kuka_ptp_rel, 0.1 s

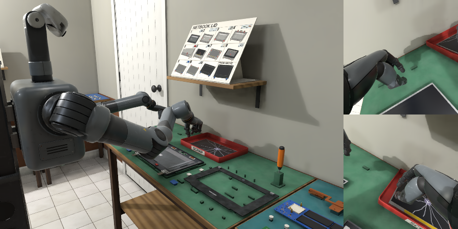R joints 58 6 -44 60 22 -55 54, 735 100 60, 10 28 -96, 99 10 13, 5, tips 17 31 123, 25 62 125, 6 44 75, -13 40 67. L joints 37 47 -22 76 58 -52 16, 735 333 59, 13 -27 -96, -99 3 -14, 5, tips 18 -31 124, 25 -62 125, 6 -44 75, -13 -40 66. Torso joints 591. Base. Camera -62 -906 502, 54 80 -25, 83 -56 -2

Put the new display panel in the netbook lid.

R: PTP_REL {A1 0.53, A2 -2.31, A3 -0.94, A4 -1.05, A5 -1.61, A6 -0.21, A7 1.84}
R: GRIP(4.7)
L: PTP_REL {A1 -1.73, A2 1.81, A3 1.77, A4 0.34, A5 2.49, A6 -0.21, A7 -2.44}
L: GRIP(5.6)
